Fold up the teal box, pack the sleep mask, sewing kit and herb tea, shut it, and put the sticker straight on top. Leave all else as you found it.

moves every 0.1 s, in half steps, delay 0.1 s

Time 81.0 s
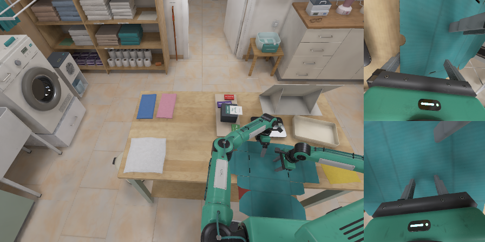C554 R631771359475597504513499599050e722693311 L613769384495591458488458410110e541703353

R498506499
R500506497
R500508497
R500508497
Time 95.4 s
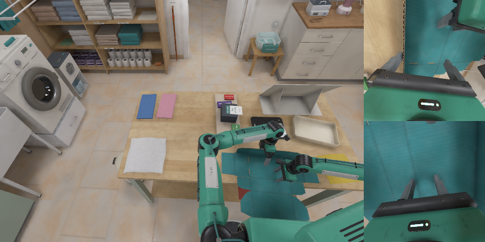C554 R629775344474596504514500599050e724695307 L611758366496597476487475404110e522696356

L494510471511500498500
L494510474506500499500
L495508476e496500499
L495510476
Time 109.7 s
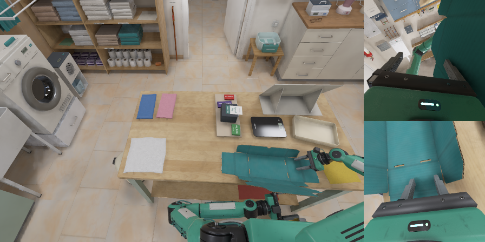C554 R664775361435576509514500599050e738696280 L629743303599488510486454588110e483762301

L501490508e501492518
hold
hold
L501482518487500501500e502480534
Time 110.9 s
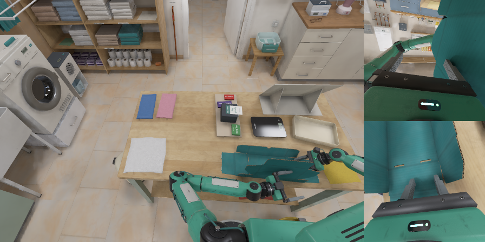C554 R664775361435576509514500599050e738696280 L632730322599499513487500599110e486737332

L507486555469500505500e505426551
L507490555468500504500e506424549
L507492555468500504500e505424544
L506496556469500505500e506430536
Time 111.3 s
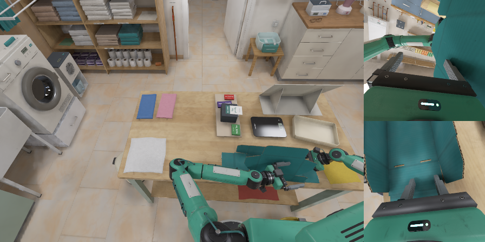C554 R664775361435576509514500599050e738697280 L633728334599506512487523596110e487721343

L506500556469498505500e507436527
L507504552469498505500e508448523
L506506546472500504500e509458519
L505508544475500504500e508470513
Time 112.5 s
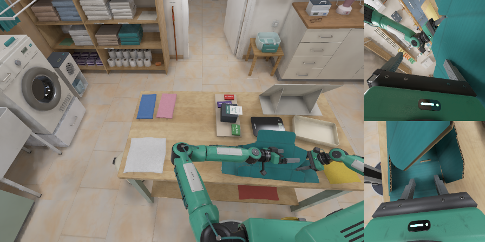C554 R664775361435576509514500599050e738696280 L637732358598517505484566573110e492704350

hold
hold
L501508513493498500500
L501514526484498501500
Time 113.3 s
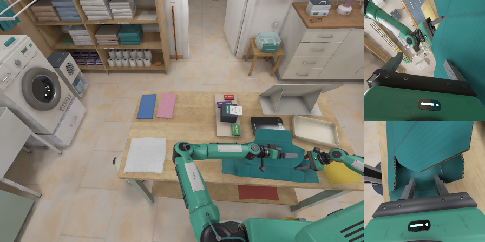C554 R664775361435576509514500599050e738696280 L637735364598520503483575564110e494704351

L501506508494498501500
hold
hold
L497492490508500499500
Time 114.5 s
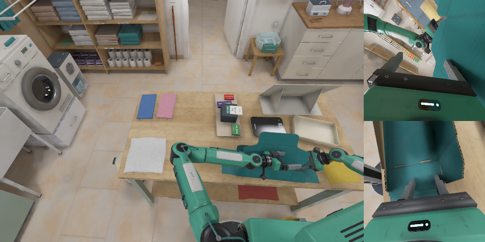C554 R664775361435576509514500599050e738697280 L635729348599513510485548587110e490704350

L491494437538500495500
L491500434538500495500
L493504435536502494500
L491508437536502494500
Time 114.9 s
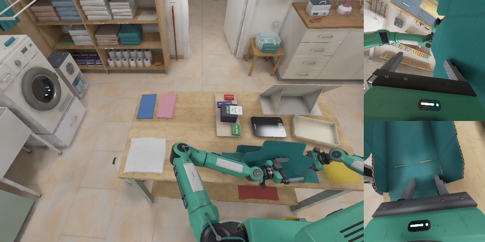C554 R664775361435576509514500599050e738697280 L633728334599506513486522597110e491707349

L493512438535500496500
L493516438535500496500e517524497
L494522441538500495500e518528496
L492526443538500495500e516534492
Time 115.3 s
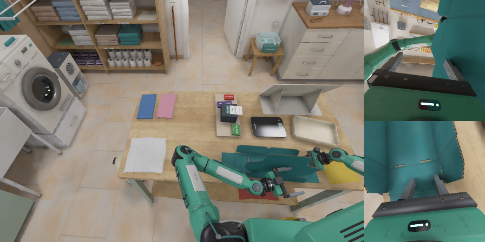C554 R664775361435576509514500599050e738697280 L632731321599499513487496599110e494712349

L491530444536500494500e514540488
L493534445536502494500
L492536450535502496500
L494538454535500496500
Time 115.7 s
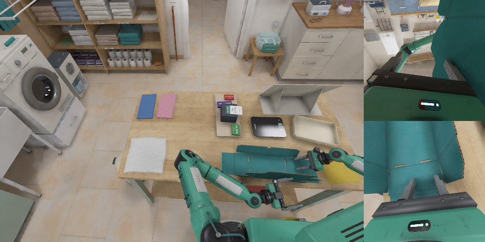C554 R664775361435576509514500599050e738696280 L630738309599491511486469594110e497721346

L493538458532500496500e514534488
L494534464528500496500e514526491
L497528473524500498500
L498518486514500498500
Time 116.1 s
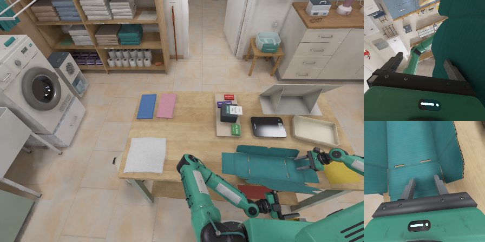C554 R664775361435576509514500599050e738696280 L629746301599486509485449585110e500728343

hold
hold
L500498500
L500502497502500501500
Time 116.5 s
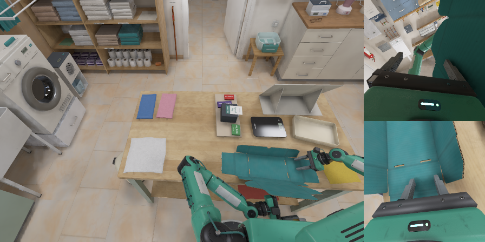C554 R664775361435576509514500599050e738696280 L629747300598485509484446583110e500728343

L498520486514500501500
L490538476527500497500
L471538479525500496500
L445528490520500497500e442514475
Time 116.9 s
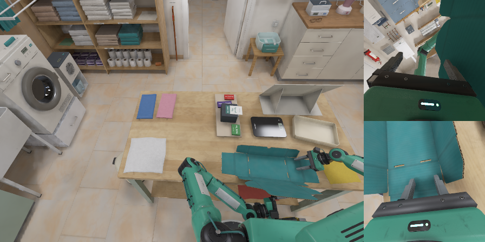C554 R664775361435576509514500599050e738696280 L626753296598482506483435574110e499732341

L424518499513502499500e404510462
L410514504508502499500e393496460
L408512505507500498500e398484460
L409510506506500499500e403476457
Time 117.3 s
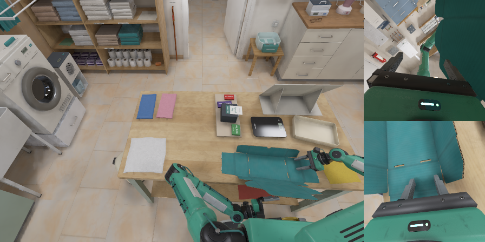C554 R664775361436576509514500599050e738696280 L608757297598481505483429569110e478731332

L409510513e403472454
L410508521501500498500e406466452
L412508522e410464444
L412510522e418460443
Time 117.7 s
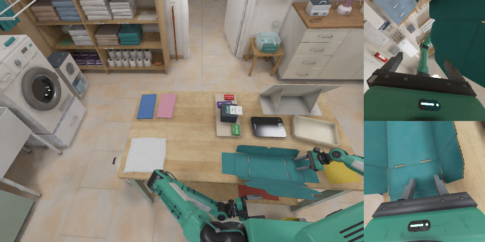C554 R664775361436576509514500599050e738697280 L591758300598481504483428568110e462727325

L410510521e426458446
L416508523499500502500e435456450
L445508522490500507500e454464464
L477506518481498513500e476474482
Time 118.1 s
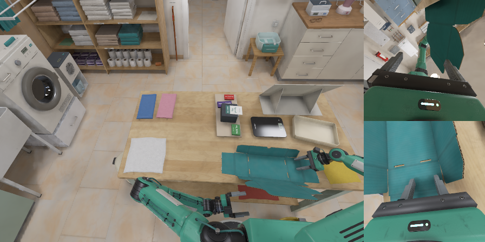C554 R664775361436576509514500599050e738697280 L572761305598483505485430570110e444716311

L498504516474496516500e488480493
L504504515471494516496
L505506514470494518500
L506506512471496519500
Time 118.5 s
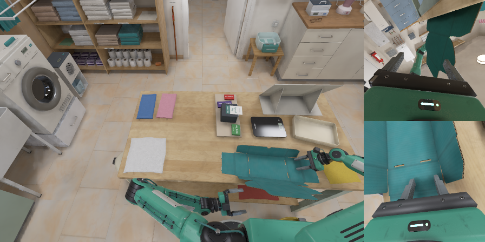C554 R664775361436576509514500599050e738696280 L572762309599497510490444582106e441712310

L507504515471496519500
L507504515470496520500
L506504512470496520500
L505504511470494518497
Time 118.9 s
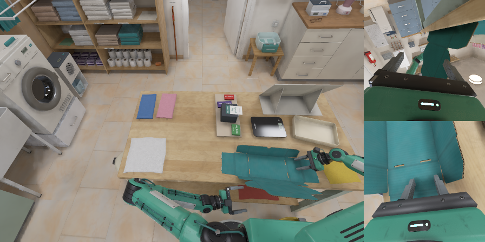C554 R664775361436576509514500599050e738696280 L574763312598514512494462592106e439709309

L503506512470494518500
L505506511471496519495e496498495
L505504511473496517500e505488514
L506502509473496517500
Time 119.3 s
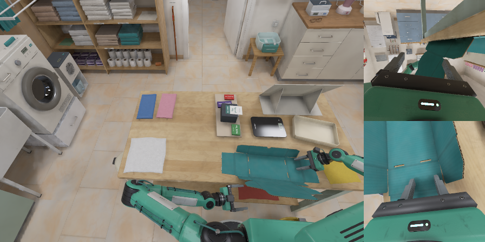C554 R664775361436576509514500599050e738696280 L575764314595529511494482598101e439708308

L506502509473496517500
L505504511471496519500
L502506507481496513500
L500502503491498506503
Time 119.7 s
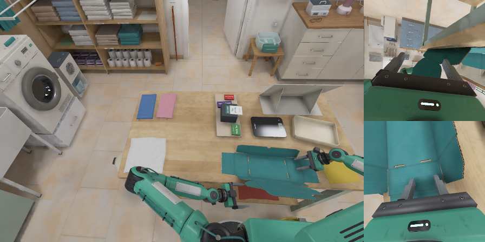C554 R664775361436576509514500599050e738697280 L576765316591541507493498600101e444700319

hold
L500498500500500500496
L500500500
hold
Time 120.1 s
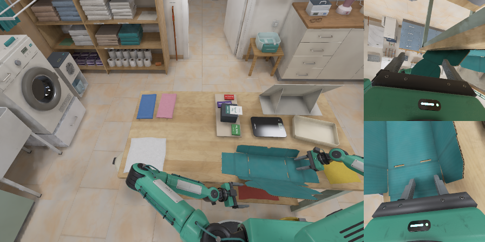C554 R664775361436576509514500599050e738696280 L576765316591542507493500600100e445697321

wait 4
L503500500
hold
hold
hold
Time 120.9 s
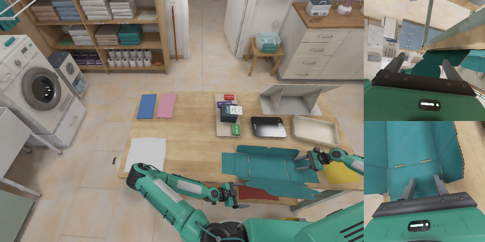C554 R664775361436576509514500599050e738696280 L576765316591542507493500600100e445697322

L503500512
L505502524
L507502527
L506502529
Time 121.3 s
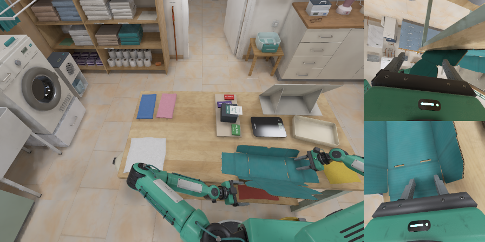C554 R664775361436576509514500599050e738696280 L576765319591542507493500600100e446697322

L506500529
L505500531
L506500529
L508498530
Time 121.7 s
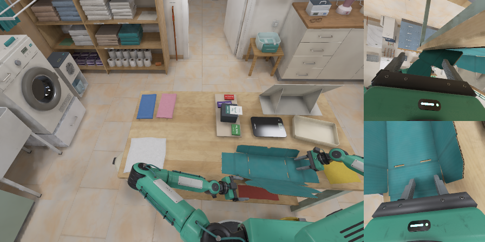C554 R664775361436576509514500599050e738696280 L578766325591542506493500600100e446698322

L508498530
L508496530
L509496529499502502500
L513494527500506500500
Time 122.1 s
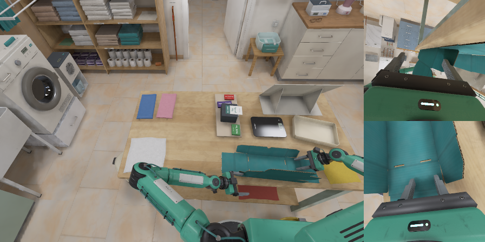C554 R664775361436576509514500599050e738696280 L579765332591542506493500600100e447699323

L516496526502508501500
L515496523502510501500
L519494521500510500500
L520494517500512500500
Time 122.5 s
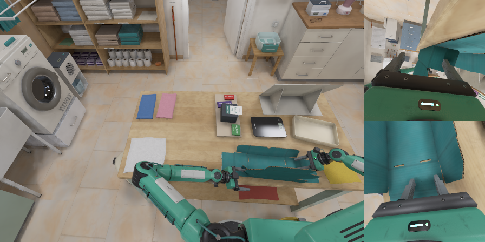C554 R664775361436576509514500599050e738696280 L583764338591543499501500600100e450702325

L525496513500512500500
L529498508500512500500
L529500504500510500500
L529500504501508498500
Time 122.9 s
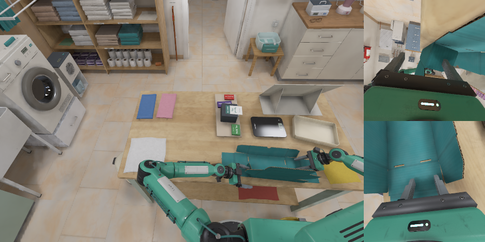C554 R664775361436576509514500599050e738696280 L588764340590543491509500600100e455704329

L532502501501506498500
L530504500500506500500
L518502499
L507500500
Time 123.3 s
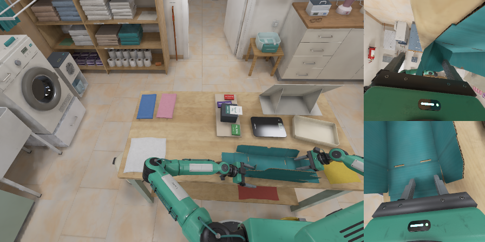C554 R664775361436576509514500599050e738696280 L594764340590542488513500599100e459706332

hold
hold
hold
hold
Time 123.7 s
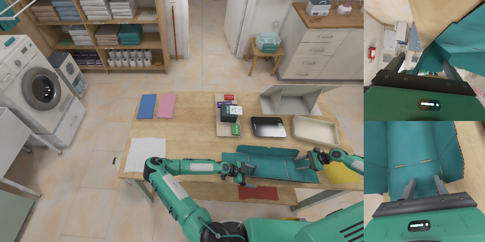C554 R664775361436576509514500599050e738696280 L594764340590542488513500599100e459706332

hold
hold
hold
hold
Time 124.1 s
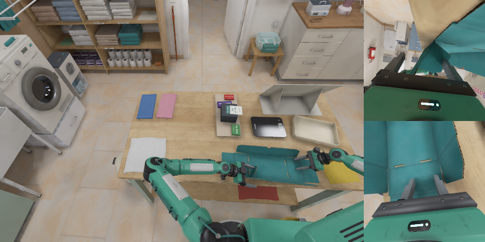C554 R664775361436576509514500599050e738696280 L594764340590542488513500599100e459706332

hold
hold
L504500505500500497497
L506502512499500492500
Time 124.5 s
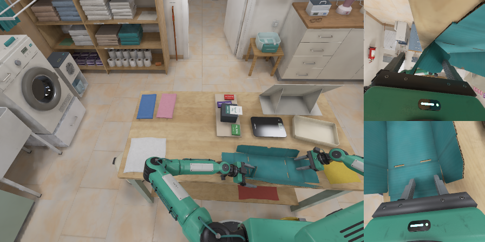C554 R664775361436576509514500599050e738696280 L594764340590542488513500599097e459707332

L508502516498500489497
L507502515498500489500
L508500516500500490497
L508502516500500490500
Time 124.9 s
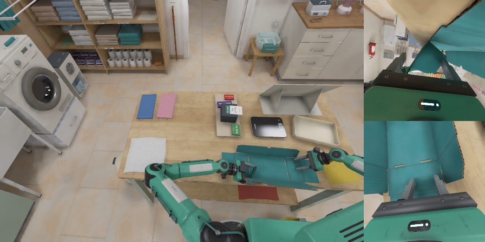C554 R664775361436576509514500599050e738696280 L595765344593534487513500599091e459718327

L509502514499500487497
L511504513499500484500
L513502509497500483497
L514502508498500486500
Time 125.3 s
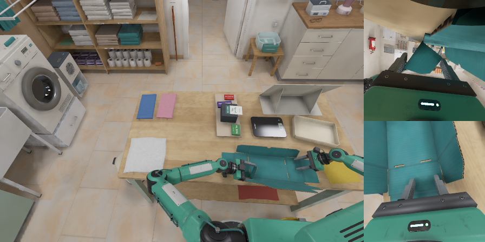C554 R664775361436576509514500599050e738696280 L597765346596526487514500599085e460725324

L516500502499500492497
L516498495
L514500488500500500497
L508500486
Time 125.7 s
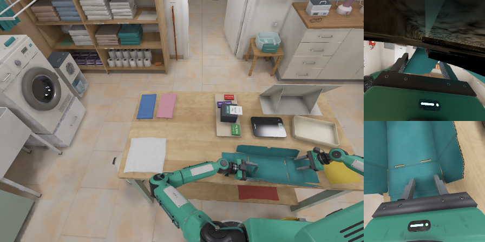C554 R664775361436576509514500599050e738696280 L601765346597521487514500599079e463732321

L503500490500500500497
hold
L501500498500500500497
hold
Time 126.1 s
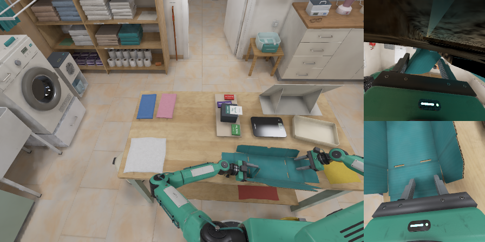C554 R664775361436576509514500599050e738696280 L601765345597521487514500599073e463732321

L500500500500500500497
hold
L500500500499500502497
hold
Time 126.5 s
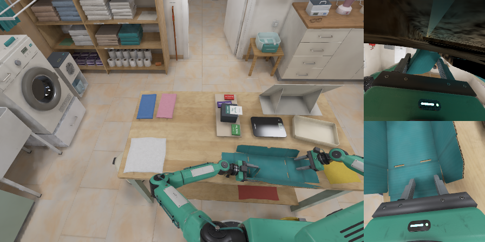C554 R664775361436576509514500599050e738696280 L601766345597521487513500599068e463732321

L500498500500500500497
hold
L501498498500500500497
L500500497
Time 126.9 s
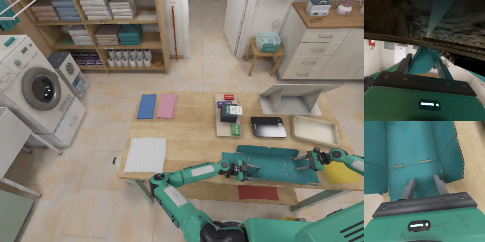C554 R664775361436576509514500599050e738696280 L601765345597521487513500599062e463732321

L499500494500500500497
L499500494
L499500494500500500497
L501500496
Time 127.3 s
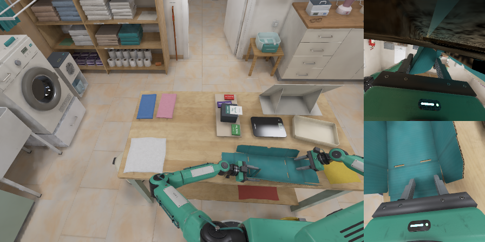C554 R664775361436576509514500599050e738696280 L601765344597521487513500599056e462732321

L501500496500500500497
L501500496
L499500494500500500497
L500500497
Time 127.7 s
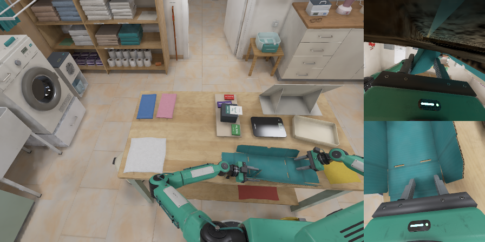C554 R664775361436576509514500599050e738696280 L601766343597521487513500599051e462732321

L500498500500502500497
L500498500
L500498500500500500497
hold
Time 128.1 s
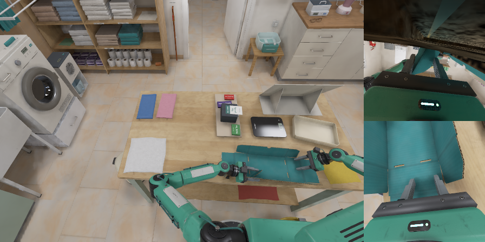C554 R664775361436576509514500599050e738696280 L601765343597521487513499599045e462732321

L500500500498500499497
hold
L500500500500500500497
hold
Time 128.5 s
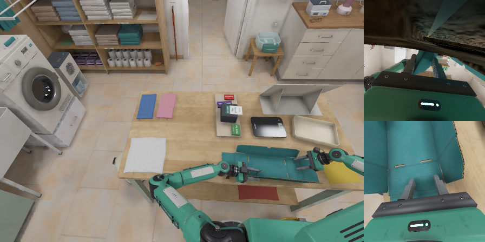C554 R664775361436576509514500599050e738696280 L601766343597521487513500599040e462732320

L501500498499500502497
hold
L500500500500500500497
hold
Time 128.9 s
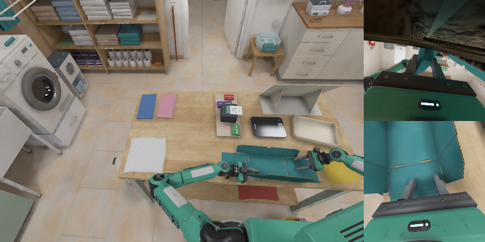C554 R664775361436576509514500599050e738696280 L601766343597521487513500599034e462732321

L500500500500500500497
hold
L500498500500500500497
hold
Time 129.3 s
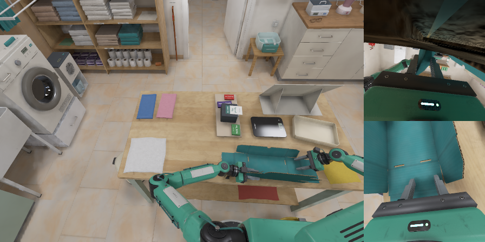C554 R664775361436576509514500599050e738696280 L601766343597521487513500599029e462732320

L500500500500502500497
hold
L500500500500500500497
hold
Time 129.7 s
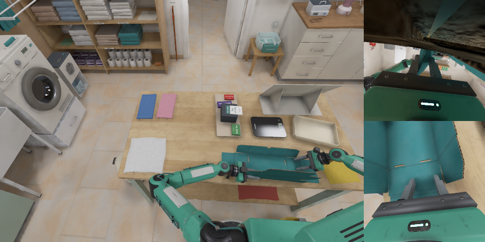C554 R664775361436576509514500599050e738696280 L601766343597521487513500599023e462732320

L501500498500500500497
hold
L501498498500500500497
hold
